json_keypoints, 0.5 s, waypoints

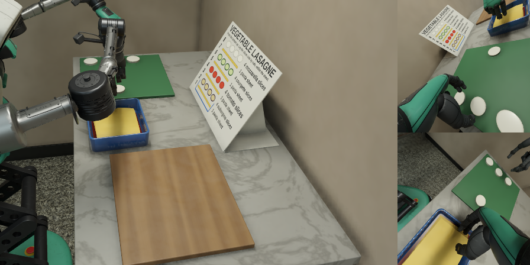R 442 139 101, 1 -45 -89, -1 89 -45, 25, tips 11 17 124, 21 57 126, 4 57 125, -10 43 56, -22 42 51. L 493 544 102, 0 0 -100, -71 70 0, 63, tips 15 -8 124, 24 -86 126, 6 -85 125, -10 -40 66, -22 -39 59. Base. Camera 317 -1045 771, 28 77 -57, 95 -30 6
{"right": {"points": [441.0, 192.2, 208.3, 442.0, 118.6, 110.9, 441.4, 158.8, 90.9], "thumb": [10.9, 16.9, 124.2], "index": [21.0, 56.9, 125.8], "middle": [4.0, 56.6, 125.3], "ring": [-9.9, 43.3, 56.0], "little": [-21.6, 42.0, 51.0]}, "left": {"points": [492.7, 544.7, 221.8, 463.4, 573.3, 101.6, 522.5, 515.2, 101.9], "thumb": [15.2, -7.8, 124.3], "index": [23.8, -86.1, 125.6], "middle": [6.1, -85.4, 124.9], "ring": [-9.6, -40.0, 65.7], "little": [-21.6, -39.2, 59.2]}, "base": [0.0, 0.0, 0.000]}

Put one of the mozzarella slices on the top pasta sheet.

{"right": {"points": [442.4, 177.5, 226.3, 442.8, 104.6, 127.2, 442.4, 154.1, 105.5], "thumb": [15.1, 20.0, 124.2], "index": [23.6, 71.1, 125.8], "middle": [6.1, 73.6, 125.2], "ring": [-9.9, 40.3, 66.0], "little": [-20.6, 39.0, 60.0]}, "left": {"points": [491.5, 543.9, 219.6, 462.4, 573.4, 99.6, 521.5, 514.7, 99.7], "thumb": [15.3, -7.6, 124.3], "index": [23.7, -86.2, 125.6], "middle": [6.0, -85.2, 125.0], "ring": [-9.6, -39.9, 65.7], "little": [-21.5, -39.2, 59.0]}, "base": [0.2, -0.4, 0.000]}
